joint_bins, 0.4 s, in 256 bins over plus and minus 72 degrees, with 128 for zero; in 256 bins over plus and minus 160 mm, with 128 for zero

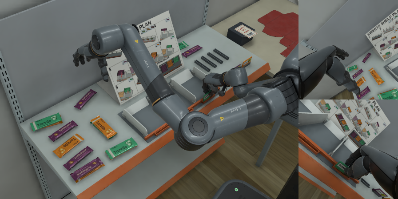R joints 3 22 -59 115 -26 -88 67, 418 -50 52, 5 -12 -99, 99 -13 7, 0, tips 16 39 123, 24 54 124, 6 54 124, -13 42 57. L joints 44 78 -19 91 80 -76 9, 635 433 398, 1 0 -100, -98 18 -1, 96, tips 17 13 122, 29 -106 123, 6 -107 125, -18 -107 121. Torso joints 798. Base. Camera -44 1028 1194, 41 -55 -73, -78 -63 3

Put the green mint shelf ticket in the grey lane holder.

123 132 131 130 129 139 133 1 128 128 128 128 128 128 128 128 128 128 128 128 128 128 128 128 128 128 128 255 128 128 128 128 128 128 128 128 128 128 128 128 128 128 128 128
